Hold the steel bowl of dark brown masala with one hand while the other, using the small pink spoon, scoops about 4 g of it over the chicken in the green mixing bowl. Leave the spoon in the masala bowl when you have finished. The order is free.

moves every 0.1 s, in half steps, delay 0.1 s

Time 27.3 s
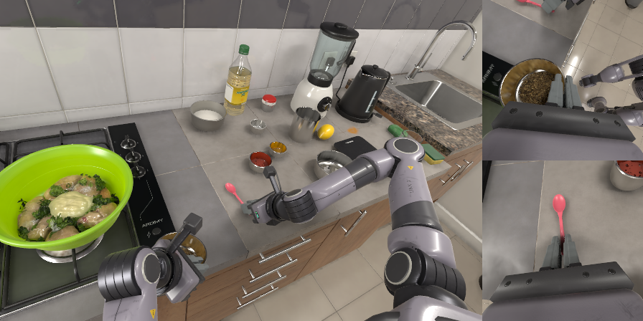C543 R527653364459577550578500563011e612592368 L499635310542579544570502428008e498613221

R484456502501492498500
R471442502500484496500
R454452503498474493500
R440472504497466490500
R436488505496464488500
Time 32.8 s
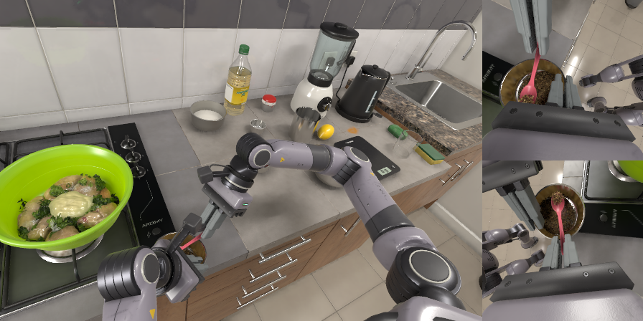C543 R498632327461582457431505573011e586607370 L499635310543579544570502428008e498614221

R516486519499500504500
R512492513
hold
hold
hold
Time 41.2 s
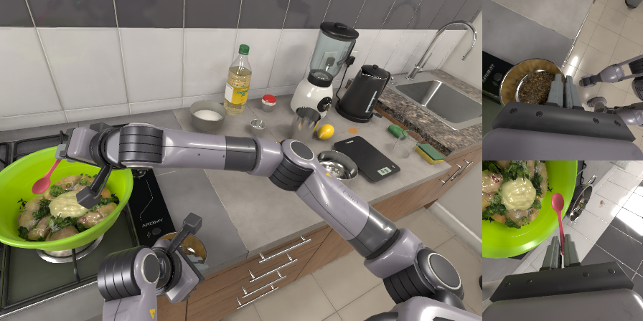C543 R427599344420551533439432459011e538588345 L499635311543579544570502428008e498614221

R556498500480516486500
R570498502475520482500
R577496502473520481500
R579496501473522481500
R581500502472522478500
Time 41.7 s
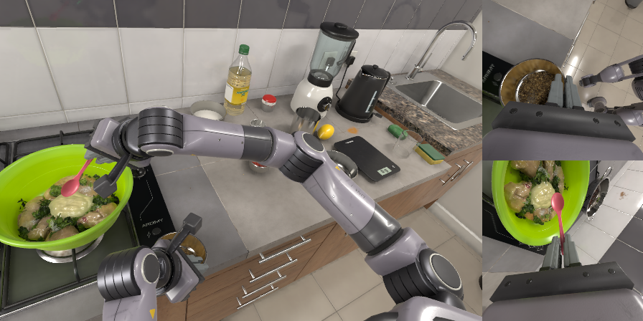C543 R444598345434568532425436484011e545585351 L499635310543579544570502428008e498614221

R580500499472522478500
R580504499471522480500
R579508495471522480500
R580512493472524478500
R581516491472524478500
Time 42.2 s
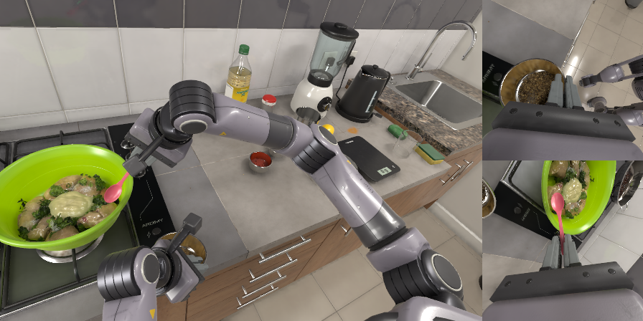C543 R465599345454586524415450515011e551584356 L499635311543579544570502428008e498614221

R579522490473522481500
R580528488471522480500
R579532484472522478500e541504522
R580534482472522478500e547498523
R580534482471522480500
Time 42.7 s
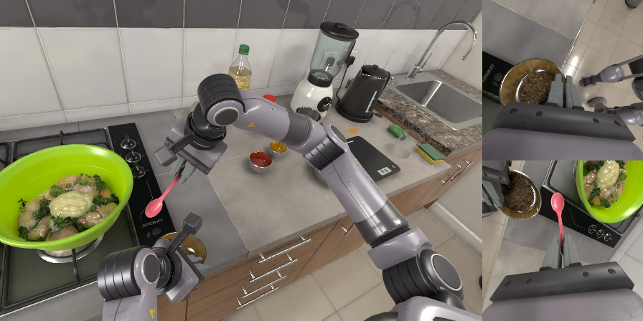C543 R486606342474596509413473542011e561585362 L499635310542579544570502428008e498614221

R578536481471522480500
R575538480472522478500
R558542473475518482500
R534546468480516486500
R511538472488510491500
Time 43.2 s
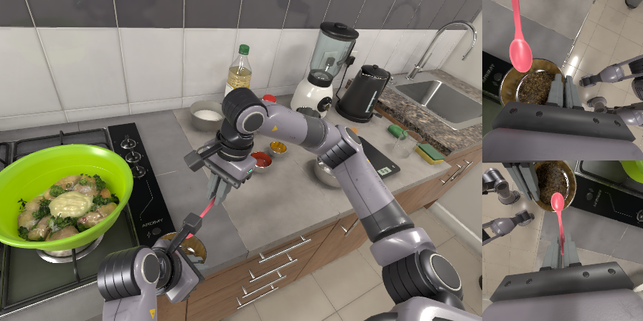C543 R504616336490599489421499561011e571591366 L499635310542579544570502428008e498614221

R497522481
R493510491
hold
hold
hold
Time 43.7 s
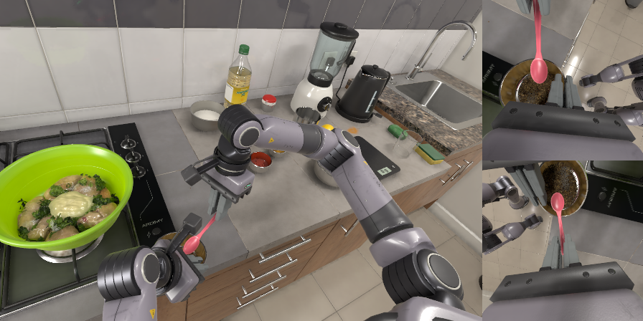C543 R504620333493599486423503563011e570592366 L499635311542579544570502428008e498614221

R493512497503502493500
R487526495508504486500
R489532489510502485500
R494528487510500491500
R498524488
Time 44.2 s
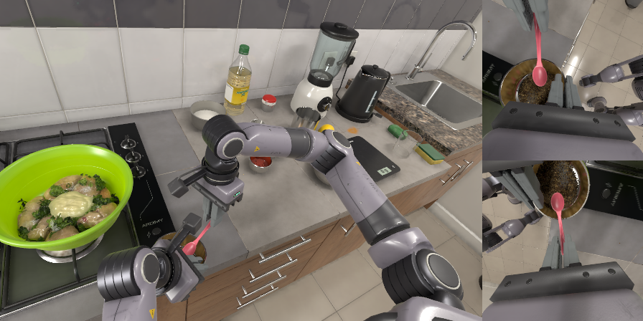C543 R502626331501600492424506565011e564593364 L499635311542579544570502428008e498614221

R495520490500500500500
R494516493493500506500
R492512493487500512500
R492512493483502515500
R491512490481502516500
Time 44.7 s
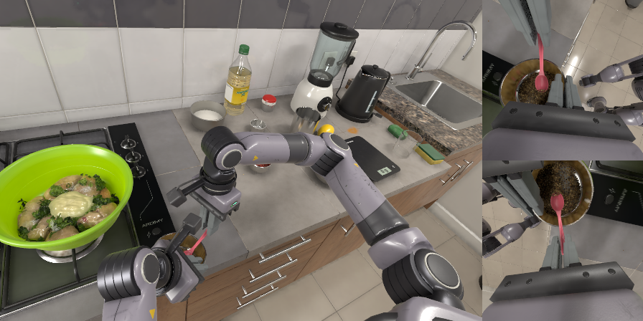C543 R501630328495599485424506565011e566596365 L499635310542579544570502428008e498614221

R490512487481502516500
R488510487483500515500
R487506489486500514500
R489504489487502512500
R491504490487502510500
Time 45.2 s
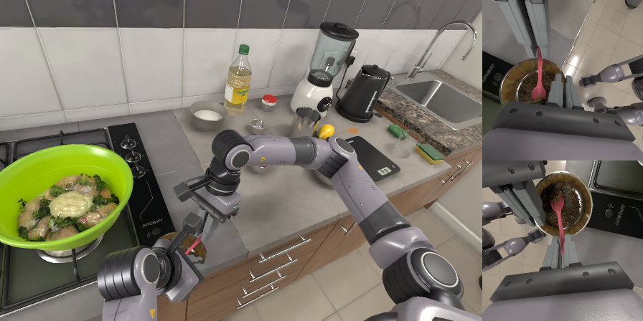C543 R498632325482594471424505565011e572600367 L499635311542579544570502428008e498614221

R494502493490500509500
R496502499487500510500
R501502503486500514500
R503498510484502513500
R505492515487502512500
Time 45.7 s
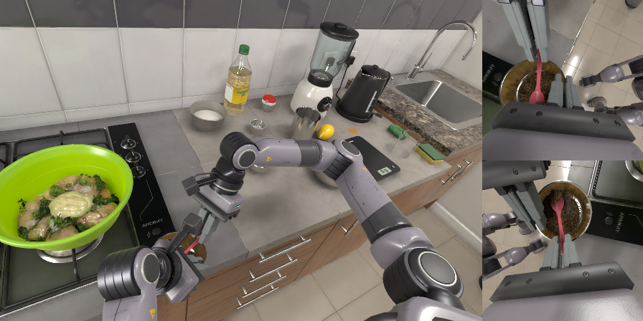C543 R497633325472587460424505565011e578602369 L499635311542579544570502428008e498614221

R509488516489500511500
R513484516493500508500
R516484519494500504500
R518486520
R512492513
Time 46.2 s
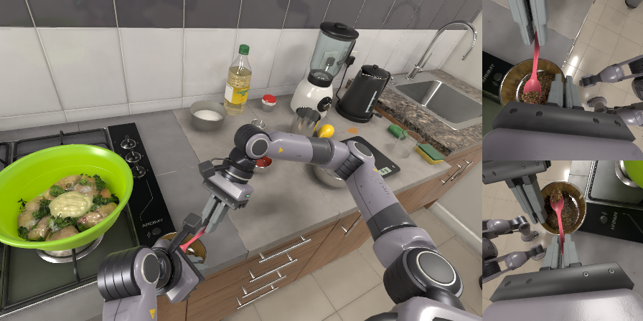C543 R501629330467583455424505564011e586602370 L499635310542579544570502428008e498614221

hold
hold
hold
hold
R509496506499502504500
